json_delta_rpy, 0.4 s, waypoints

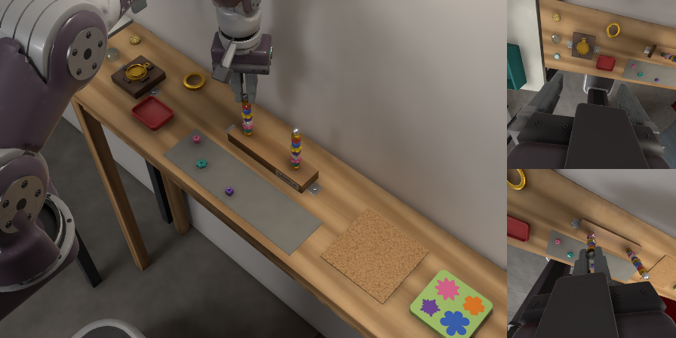R 536 -71 140, 0 0 -100, 58 -81 0, 13. L 490 188 258, 0 0 -100, 0 -100 0, 94. Base. Camera -2 -655 976, 41 44 -80, 69 -72 -5

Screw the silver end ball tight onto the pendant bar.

{"right": {"position": {"x": -0.1, "y": -0.5, "z": -2.0}, "rotation": {"roll": -0.2, "pitch": 0.0, "yaw": -50.6}, "grip": 0.00}, "left": {"position": {"x": 0.3, "y": 0.1, "z": -0.1}, "rotation": {"roll": 0.1, "pitch": 0.0, "yaw": 0.0}}, "base": {"forward": -0.1, "left": -0.1, "turn_left": 0.0}}
